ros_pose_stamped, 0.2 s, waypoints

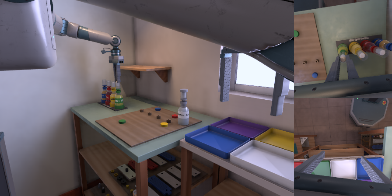R 541 -324 252, 0 0 -100, 0 100 0, 128. L 492 620 203, 0 0 -100, -21 98 0, 20. Base. Camera 133 -619 374, 41 88 -23, 90 -43 -3
right_pose: {position: {x: 0.5408, y: -0.3239, z: 0.2521}, orientation: {x: 0.000, y: -1.000, z: 0.000, w: 0.001}}
right_gripper: {position: 0.1280}
left_pose: {position: {x: 0.4920, y: 0.6203, z: 0.2032}, orientation: {x: -0.106, y: 0.994, z: 0.001, w: 0.001}}
left_gripper: {position: 0.0200}
base: {forward: 0.0000, left: 0.0000, turn_left: 0.000}

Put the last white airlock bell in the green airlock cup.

right_pose: {position: {x: 0.5408, y: -0.3240, z: 0.2520}, orientation: {x: 0.000, y: -1.000, z: 0.000, w: 0.000}}
left_pose: {position: {x: 0.4915, y: 0.6201, z: 0.2029}, orientation: {x: -0.106, y: 0.994, z: 0.001, w: 0.001}}
left_gripper: {position: 0.0370}
